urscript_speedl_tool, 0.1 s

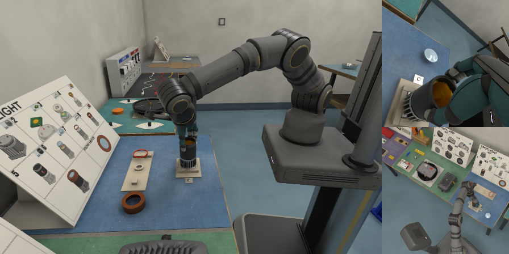R -13 340 552, -1 100 0, 38 0 93, 47, tips 12 9 104, 17 68 105, 4 69 105. Base. Camera 1256, 0 45 89, 100 0 0

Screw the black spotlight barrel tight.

speedl(in_tool([0.003, -0.002, 0.003, 0.00, 0.00, 0.16]), a=5)
rq_move(156)
set_thumb([0.000, 0.000, 0.000])
set_index([0.000, 0.000, 0.000])
set_middle([0.000, 0.000, 0.000])
set_base([0.000, 0.000, 0.00])
